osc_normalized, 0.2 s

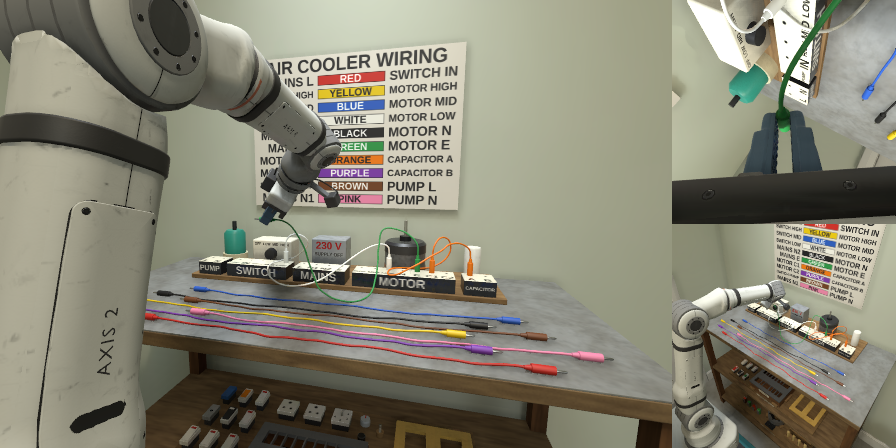R 616 99 166, 45 63 -63, -82 3 -57, 10. Camera -55 -208 248, 97 22 -14, 22 -97 0

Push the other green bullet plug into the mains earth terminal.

[0.049, -0.095, 0.048, -0.034, -0.217, 0.003, 1.00]
